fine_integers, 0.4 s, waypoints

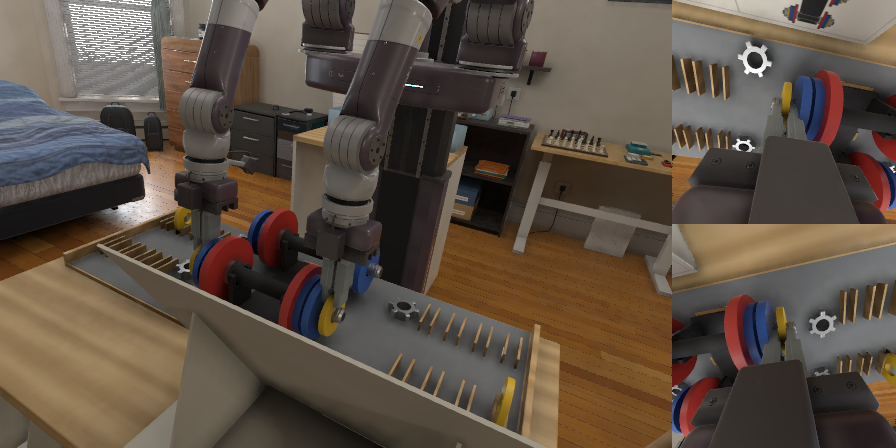R 535 -130 110, 7 0 -100, -1 -100 0, 9. L 534 124 110, 7 1 -100, 0 -100 -1, 9. Base. Camera 979 330 455, -81 -39 -43, -47 88 9
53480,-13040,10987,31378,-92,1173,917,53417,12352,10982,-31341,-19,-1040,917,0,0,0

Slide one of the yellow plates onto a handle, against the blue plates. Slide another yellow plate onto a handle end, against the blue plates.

53488,-12961,11040,31388,-94,1178,2417,53442,12347,10920,-31374,-21,-1151,2417,16,-17,-2
